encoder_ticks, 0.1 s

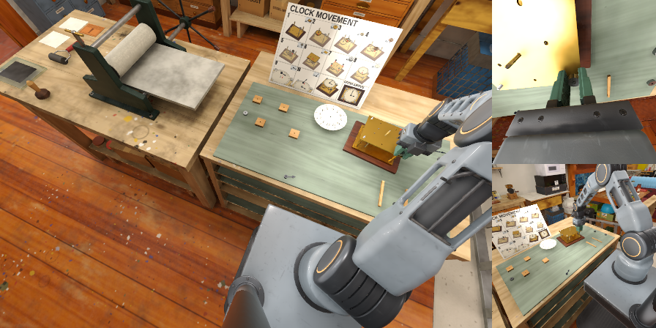R joints 18 40 95 0 45 166, 529 -157 100, 0 0 -100, -8 -100 0, 18. Torso joints 522. Base. Camera -3 190 729, 40 17 -90, 39 -92 0
2257,2508,3126,2045,2555,3938,18,522,0,0,2048

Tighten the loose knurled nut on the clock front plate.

2258,2508,3126,2044,2556,3715,33,522,0,0,2048
